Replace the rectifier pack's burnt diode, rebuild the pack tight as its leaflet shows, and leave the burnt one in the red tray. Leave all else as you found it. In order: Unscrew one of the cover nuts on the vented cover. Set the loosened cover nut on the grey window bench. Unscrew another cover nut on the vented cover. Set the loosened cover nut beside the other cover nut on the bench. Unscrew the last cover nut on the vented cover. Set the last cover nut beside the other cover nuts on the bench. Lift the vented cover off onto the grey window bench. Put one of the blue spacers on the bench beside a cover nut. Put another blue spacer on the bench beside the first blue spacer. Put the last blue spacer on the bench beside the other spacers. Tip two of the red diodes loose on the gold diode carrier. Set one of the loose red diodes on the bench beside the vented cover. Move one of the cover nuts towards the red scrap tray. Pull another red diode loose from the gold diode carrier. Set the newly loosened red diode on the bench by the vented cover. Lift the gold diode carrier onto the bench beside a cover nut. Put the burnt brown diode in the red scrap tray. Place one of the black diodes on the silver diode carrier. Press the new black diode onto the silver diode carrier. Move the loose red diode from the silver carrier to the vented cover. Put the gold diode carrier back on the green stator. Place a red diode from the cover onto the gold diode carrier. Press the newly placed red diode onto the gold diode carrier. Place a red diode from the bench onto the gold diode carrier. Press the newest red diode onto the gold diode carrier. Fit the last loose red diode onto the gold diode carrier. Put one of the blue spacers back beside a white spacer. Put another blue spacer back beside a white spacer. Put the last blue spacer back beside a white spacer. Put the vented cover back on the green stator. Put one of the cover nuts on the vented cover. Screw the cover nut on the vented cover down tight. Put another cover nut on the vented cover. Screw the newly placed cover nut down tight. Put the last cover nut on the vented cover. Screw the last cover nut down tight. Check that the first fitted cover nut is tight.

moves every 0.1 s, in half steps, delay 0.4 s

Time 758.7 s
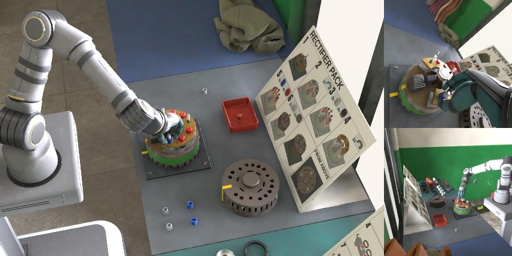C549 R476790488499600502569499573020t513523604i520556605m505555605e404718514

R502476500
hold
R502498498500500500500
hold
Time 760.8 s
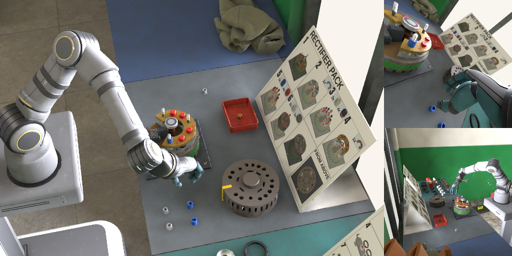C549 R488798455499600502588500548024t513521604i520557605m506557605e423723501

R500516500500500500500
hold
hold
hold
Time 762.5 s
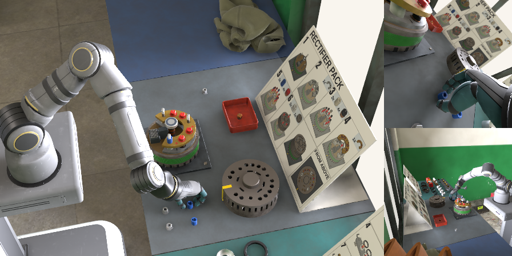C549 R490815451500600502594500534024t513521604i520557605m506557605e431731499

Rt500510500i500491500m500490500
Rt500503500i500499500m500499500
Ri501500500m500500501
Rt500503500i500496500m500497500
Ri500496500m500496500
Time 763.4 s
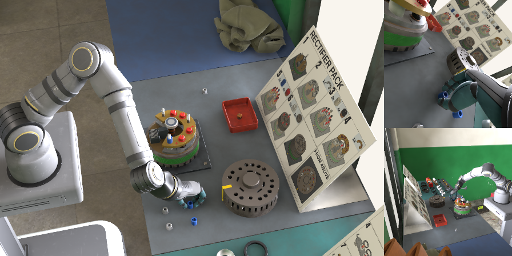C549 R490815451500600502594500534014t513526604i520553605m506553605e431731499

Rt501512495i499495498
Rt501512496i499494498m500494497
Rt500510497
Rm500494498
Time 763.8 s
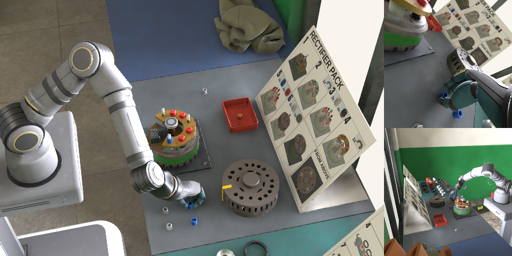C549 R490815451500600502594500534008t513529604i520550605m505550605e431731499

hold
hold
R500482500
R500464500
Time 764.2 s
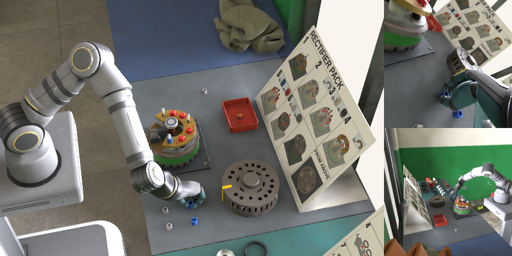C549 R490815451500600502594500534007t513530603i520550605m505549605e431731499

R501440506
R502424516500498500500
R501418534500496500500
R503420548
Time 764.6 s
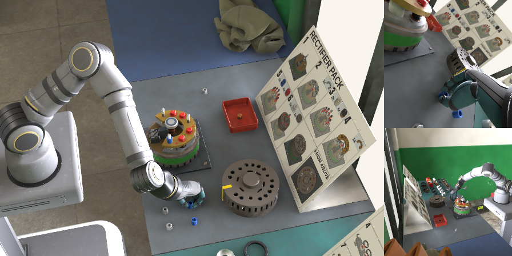C549 R490813451500600502594500534007t513530604i520549605m505549605e430730500

R504428560500496500500e451478537
R507434566500496502500
R507440572500494502500
R508444576
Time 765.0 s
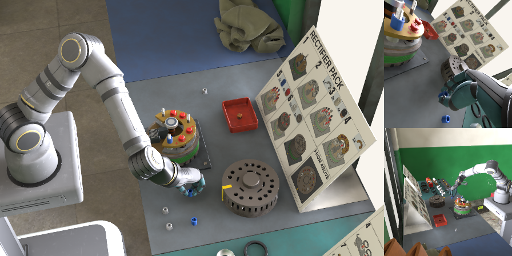C549 R490801454500600501594499535007t513530604i520549605m505549605e425725502

R506450578500496500500
R504458582502496500500
R501470586502494500500e457504536
R497482589502494500500
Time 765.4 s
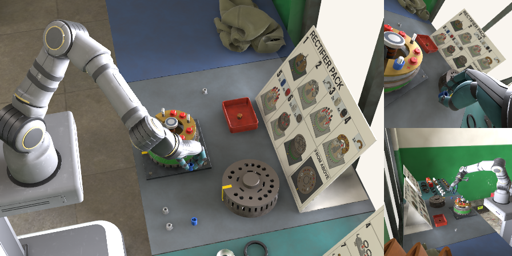C549 R491789466500600501593500537007t513530604i520549605m505549605e416721509

R495494591500494500500
R493500589500494500500
R492504581e465512534
R491506567
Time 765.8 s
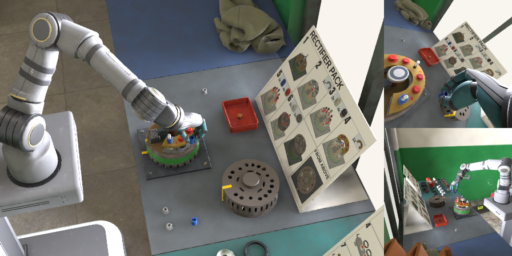C549 R491781481500600501592500540006t513530604i520549605m505549605e407720515

R493508547500498500500
R495510531t499511496
hold
R501504506
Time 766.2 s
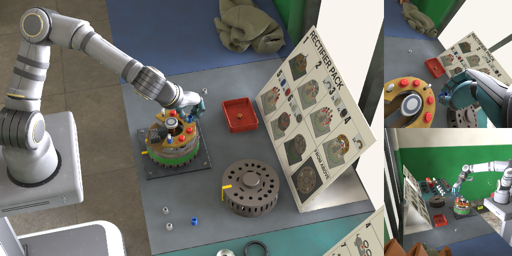C549 R490780498500600501590500543006t513530604i520549605m505549605e399722522

hold
hold
hold
R502500496
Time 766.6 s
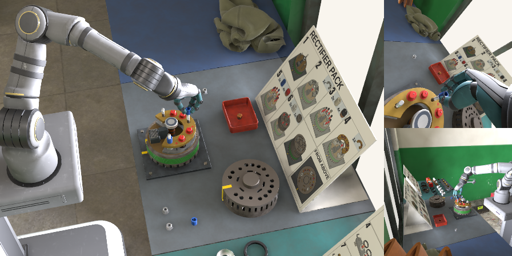C549 R489782505500600501590500544006t512530604i520549605m505549605e396724525

R499504494
R499506494
R500506496
R502504498
R500504500
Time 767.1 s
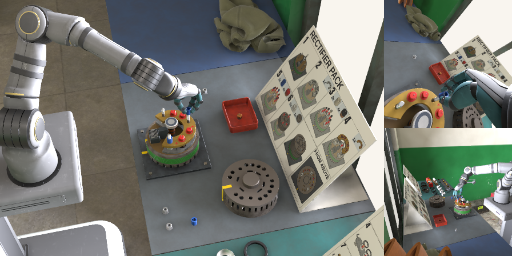C549 R489782505500600501590500544006t512530604i520549605m505549605e396723525

R500506500
R500506500
R500506498
R500506498
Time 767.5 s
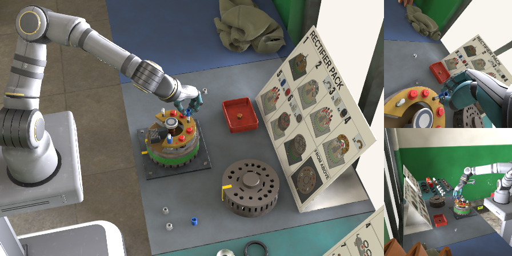C549 R489783505500600501590500544006t512530604i520549605m505549605e396723525

R500506498
R500506498
R500504498
hold
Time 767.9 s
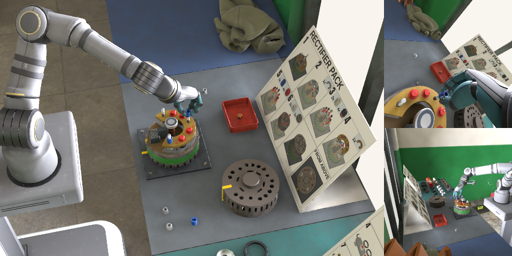C549 R489784505500600501590500544006t512530604i520549605m505549605e397723525

hold
hold
R502506500
R502512500e505508506
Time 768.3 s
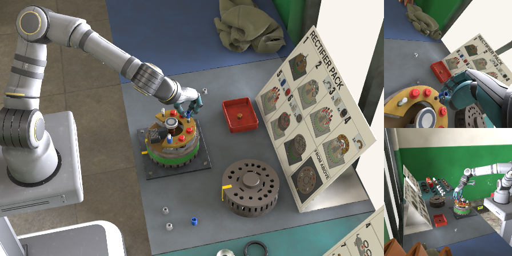C549 R489785505500600501590500544006t512530604i520549605m505549605e397724525

R502516498t501510497i498494498m500494497
R502516498
R500516498
R500516498
R500514500
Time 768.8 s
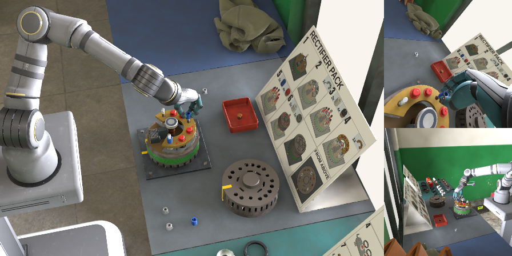C549 R489787505500600501590500544006t512530604i520549605m505549605e397724525

R502510500
R502506498
R502504498
hold
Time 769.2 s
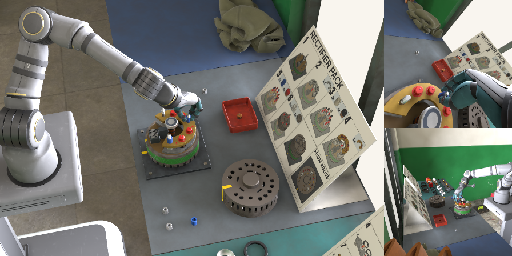C549 R489790505500600501590500544007t512530604i519549605m505549605e398725525

hold
hold
Rt500505498i500497499m500497498
Rt500501500i500500501m500499500
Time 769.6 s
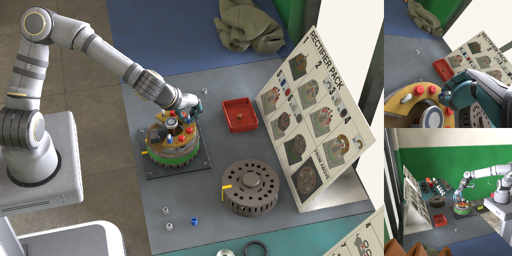C549 R489791505500600501590500544007t512530604i519549605m505549605e398725525

Rt500499500i500501500m500501500
Rt500499500i500502500m500502500
Rt500498500i500502500m500503500
Rt500497500i500503500m500503500
Rt500496500i499504500m500504500
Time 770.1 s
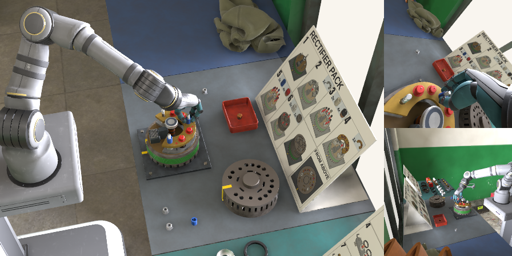C549 R489791505500600501590500544009t512528604i520550606m505550605e398725525

Ri500503500m500504500
hold
Rt500498500i501501500
Ri500501500
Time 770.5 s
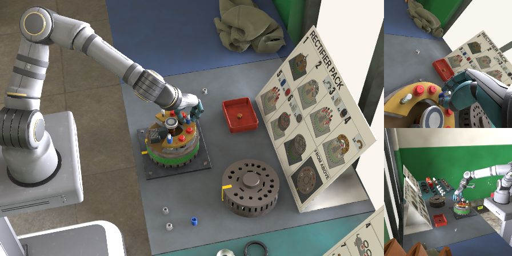C549 R489791505500600501590500544014t512526604i520553605m505553605e398725525

Ri500501500
hold
Rt501500500
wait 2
R500494498
R500488498
R500478498
R500470498
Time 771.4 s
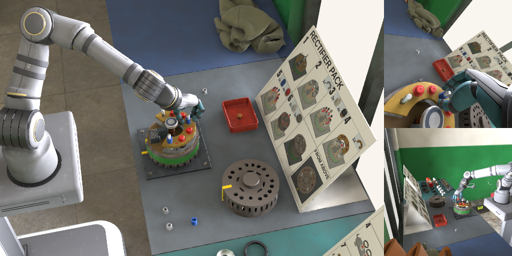C549 R489791505500600501590500544021t513523604i520556605m505556605e398725525

R502462500
R502460500
R502472500
hold
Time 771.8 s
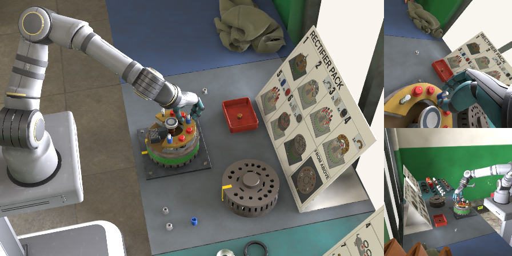C549 R489788505500600501590500544021t513523604i520556605m505556605e398724525

R500498498
hold
hold
R504496479500506500500e506504501
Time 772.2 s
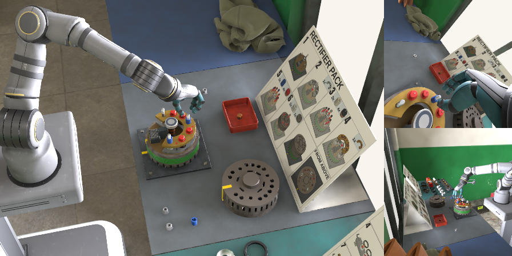C549 R489782505500600501590500544021t513523604i520556605m505556605e396723524

R506492459500512500500
R509490431500520500500
R509492413500524500500t500499500i500501500m500501500e529496487
R508498399500526500500
R507504395500528500500t500498500i500502500m500501500e540500480
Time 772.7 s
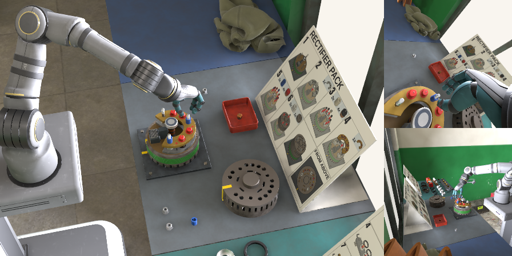C549 R489782503500600501591500542021t513523604i520556605m505556605e396723524

R505512395500528500500i500501500m500501500
R504516397500528500500i500501500
R504520399500528500500e544504473
R504522399500528500500
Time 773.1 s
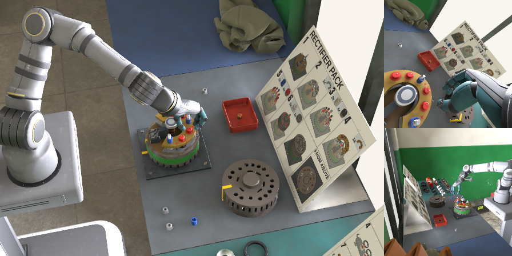C549 R490781487500600501596500528022t513522604i520557605m505557605e401723522

R504530401498526500500
R504536403498526500500e551512467
R504544405500526500500
R503550407500526500500
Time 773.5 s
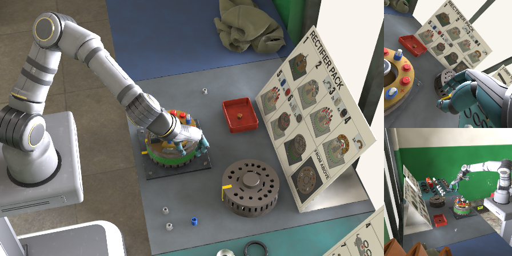C549 R491785465500600502600500508024t513521604i520558605m505558605e411723516

R502560417500522500500
R501566430498520500500e551530469
R502566456
R500560480
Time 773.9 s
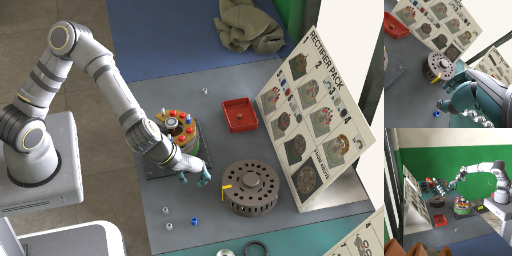C549 R492791450500600502600500493024t513521604i520558605m505558605e418725510

R500546496
R500532500
R502516502
hold
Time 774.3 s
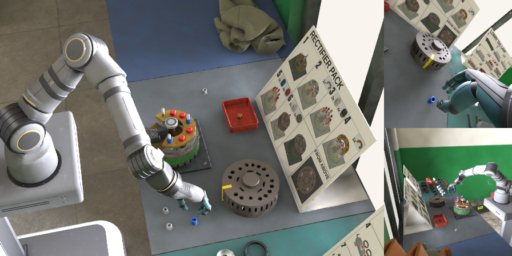C549 R492804438500600501598500483024t513521604i520558605m505558605e429730504

R500502500
hold
hold
R502502500500502500500
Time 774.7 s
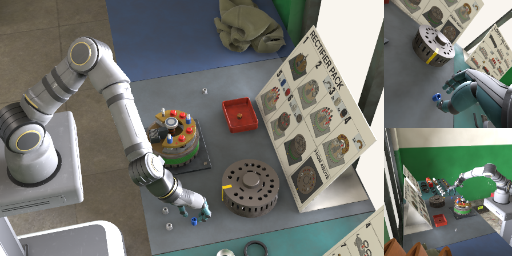C549 R492809438500600501598500482024t513521604i520558605m505558605e430732503

R502506500
R502512502500504500500
R502516502500504500500
R502518502500506500500
R502518502500506500500
R500516500
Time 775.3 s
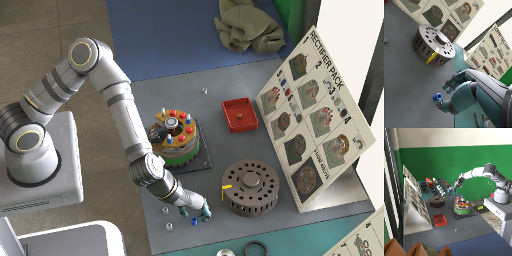C549 R492809438500600501598500482024t513521604i520558605m505558605e430732504

R500514500500504500500
hold
hold
hold
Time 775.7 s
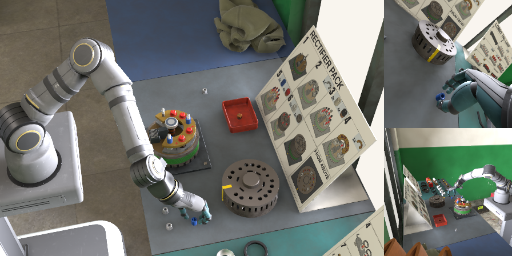C549 R492813439500600501598500478024t513521604i520558605m505558605e431733504

Rt500502500i500497500m500498500
Rt500508500i500495500m500492500
Rt500510500i500495500
Rt500504500i500495500m500495500
Rt500503500i500494500m500496500
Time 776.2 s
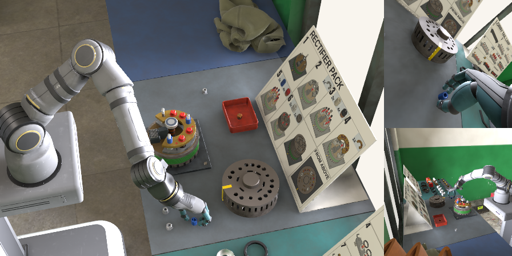C549 R492814439500600501597500477024t513521604i520558605m505558605e432734504

Rt500501499i500499499m500499499
Rt500506498i500498499m500497498
Rt501509497i499498499m500496498
Ri499497499
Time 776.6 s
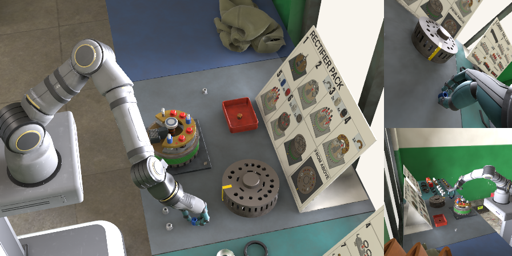C549 R492814439500600501597500477012t513527604i520552606m505551605e432734504

hold
Rt500508498i499496499m500495498
hold
Rt500507498i500497499
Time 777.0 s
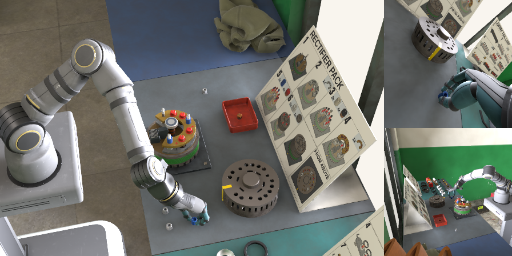C549 R492814439500600501597500477009t513529604i520551605m505550605e432734504

hold
hold
R500482500
R500462502
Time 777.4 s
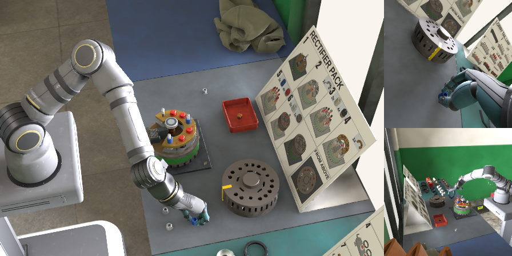C549 R492814439500600501597500477009t513529604i519550605m506550605e432734504

R499436508500502500500
R496422521500506500500
R492418537500510500500
R485422554500514500500
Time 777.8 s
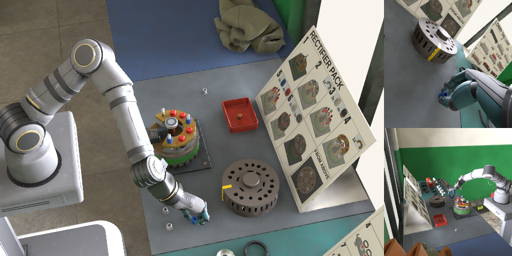C549 R492813439500600501597500477009t513529604i520550605m506550605e431734504

R483430566500518500500t500509497i499497499m499495498e435494569
R479436572500520500500t500511497i499496499m499494498
R480440576500520500500t500511496m499494497
R480444578500522500500i499495498m500493497e437534573
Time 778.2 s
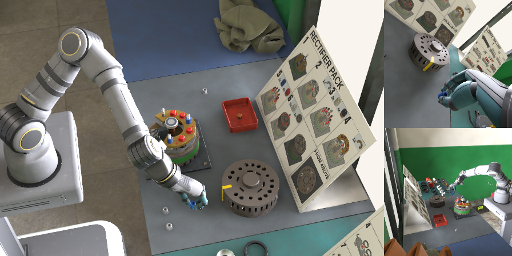C549 R491799443501600501596500473009t513529604i520550605m506550605e424728509

R478448581500522502500i499494498
R476454585500522502500e443554568
R475464589502524502500
R475476593502526500500
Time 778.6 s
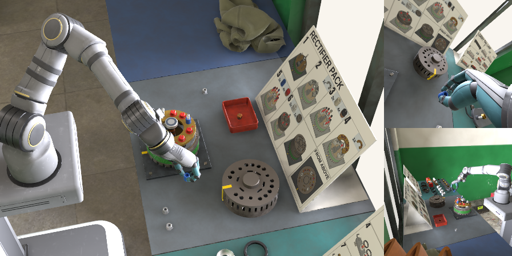C549 R487787457501600501592499461007t513530604i520550605m505550605e412728522

R473488593500526500500e436552543
R473496593500526502500e433538531
R473502593500528502500e434522519
R473504593500528502500e437514512
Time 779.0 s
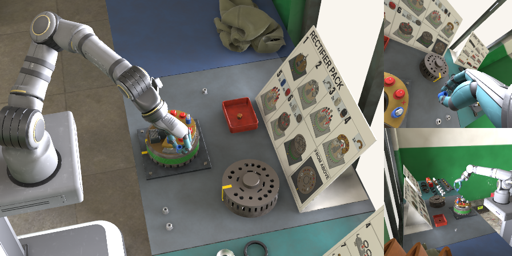C549 R482779472501600501585499447007t513530604i520550605m505549605e400737534

R473504593500528500500e442510508
R475504591500526500500e452506503
R478508577500522500500e462500498
R482510558502518502500e473494495
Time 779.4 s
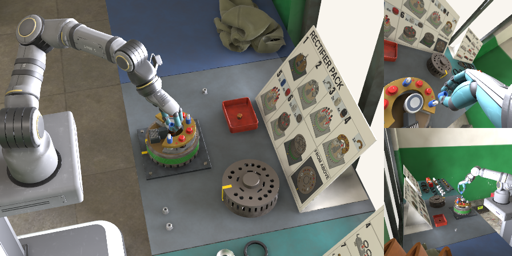C549 R477778490501600501575500434007t513530603i520550605m505549605e388745541

R488512539502512502500
R492510525e487492495
hold
R498502504
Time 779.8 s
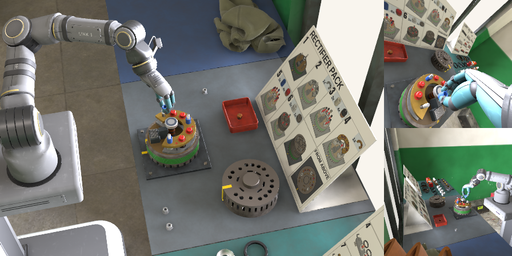C549 R472779506502600500563499423007t513530603i520550605m505549605e378747542

R500500500500502500500
hold
hold
R503504494t499510497i499496499e502492498
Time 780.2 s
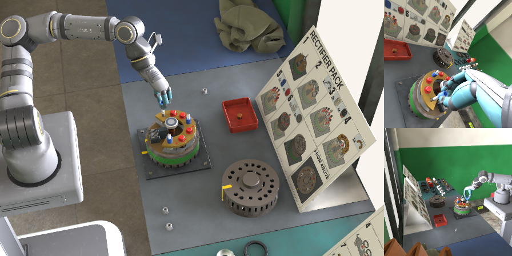C549 R470781511501600501560500420007t513530603i520550605m505549605e375745541

R505506491
R505508493e499482492
R504508496
hold
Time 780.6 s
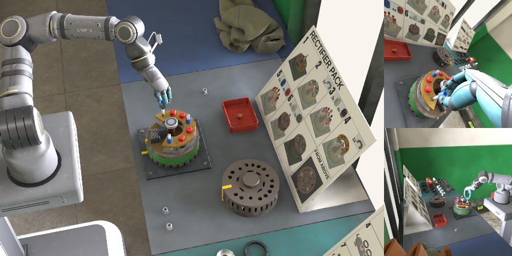C549 R470781511501600500560500420007t513530603i520550605m505549605e375746541

hold
hold
R500502500
R500504500
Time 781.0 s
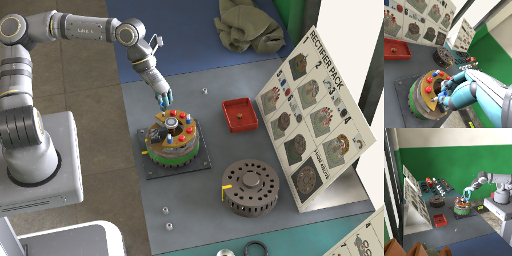C549 R471782510501600500560500420007t513530604i520550605m505549605e375743540

R502506498
R502506498
R502506498
R500506498
R502506498
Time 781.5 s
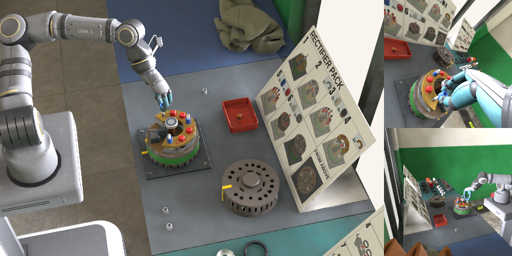C549 R471783510501600500560500420007t513530604i520550605m505549605e375743540

R502506498
R502506498
R502508498
hold
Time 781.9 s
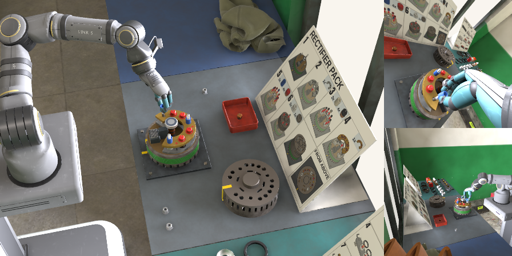C549 R471784510501600500560500420007t513530604i520550605m505549605e375744540

hold
Rt498511496
hold
hold
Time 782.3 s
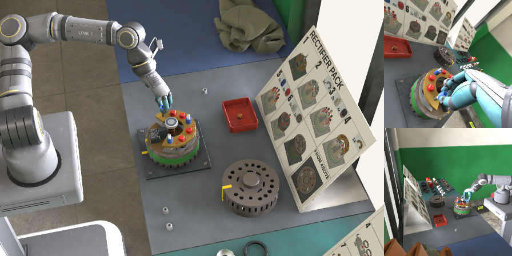C549 R471785510501600500560500420007t513530604i520550605m505549605e375744540

R502504498
R502510496
R502514496
R502518498
